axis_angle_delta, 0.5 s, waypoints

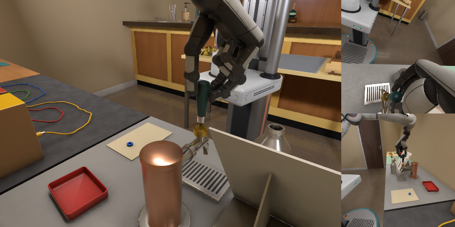R 579 353 262, 27 -11 -96, -87 40 -30, 21, tips 20 41 177, 33 86 179, 8 82 177, -14 61 79, -31 60 72. Base. Camera 888 642 415, -54 -71 -45, -79 61 -2

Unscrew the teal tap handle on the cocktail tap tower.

position: 0.1 -0.2 0.0; rotation: -0.04 -0.01 -1.00 28.8; gripper: 3.6; thumb: 0.1 -0.8 0.0; index: 0.0 1.1 0.0; middle: 0.1 1.4 0.0; ring: 0.0 -0.1 0.2; little: 0.0 -0.1 0.2
base: 0.0 0.0 0.0
